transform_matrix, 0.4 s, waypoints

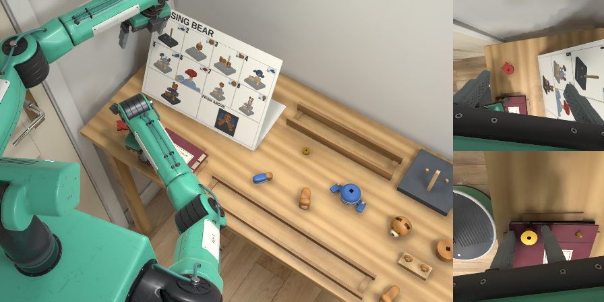R 580 158 27, 0 0 -100, 100 -6 0, 38. L 779 230 288, -6 33 -94, 85 -48 -23, 110. Base. Camera -145 -461 1522, 46 23 -86, 38 -92 -4
right matrix: 0.061 0.998 -0.004 0.580 0.998 -0.061 -0.002 0.158 -0.002 -0.004 -1.000 0.027; gripper: 0.038
left matrix: 0.529 0.846 -0.062 0.779 0.810 -0.482 0.335 0.230 0.253 -0.227 -0.940 0.288; gripper: 0.110
base: 0.000 0.000 0.000

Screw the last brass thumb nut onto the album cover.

right matrix: 0.054 0.999 -0.005 0.580 0.999 -0.054 -0.003 0.158 -0.004 -0.005 -1.000 0.049
left matrix: 0.529 0.846 -0.062 0.779 0.810 -0.482 0.335 0.230 0.254 -0.228 -0.940 0.288
